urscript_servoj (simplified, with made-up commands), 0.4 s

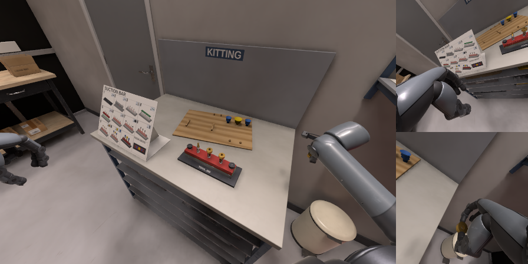R joints -27 53 30 120 31 -84 55, 383 -606 951, 1 0 -100, 56 -83 0, 11, tips 17 27 108, 25 64 109, 6 45 63, -14 43 56. L joints 76 126 -60 142 105 -51 25, 450 300 1129, 0 0 -100, -96 29 0, 32, tips 17 -22 124, 26 -71 124, 6 -71 124, -13 -40 67. Torso joints 645. Base. Head -17 38. Camera 132 -26 1412, 75 -23 -62, -29 -96 0
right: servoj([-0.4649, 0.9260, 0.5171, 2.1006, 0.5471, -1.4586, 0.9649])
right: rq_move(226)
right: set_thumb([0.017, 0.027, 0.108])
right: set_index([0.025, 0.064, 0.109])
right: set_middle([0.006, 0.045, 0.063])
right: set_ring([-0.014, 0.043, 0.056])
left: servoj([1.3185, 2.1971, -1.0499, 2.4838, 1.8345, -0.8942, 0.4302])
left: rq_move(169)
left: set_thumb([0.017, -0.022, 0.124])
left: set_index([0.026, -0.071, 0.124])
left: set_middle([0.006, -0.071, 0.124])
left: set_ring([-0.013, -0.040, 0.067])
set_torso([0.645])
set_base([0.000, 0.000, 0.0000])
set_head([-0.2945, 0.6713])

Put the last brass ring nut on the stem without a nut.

right: servoj([-0.3831, 0.9869, 0.3649, 2.2340, 0.5583, -1.5032, 1.0056])
right: rq_move(255)
right: set_thumb([0.018, 0.030, 0.106])
right: set_index([0.025, 0.059, 0.107])
right: set_ring([-0.013, 0.043, 0.056])
left: servoj([1.3179, 2.1980, -1.0508, 2.4848, 1.8339, -0.8926, 0.4301])
left: rq_move(170)
left: set_ring([-0.013, -0.040, 0.066])
set_base([0.000, 0.000, 0.0004])
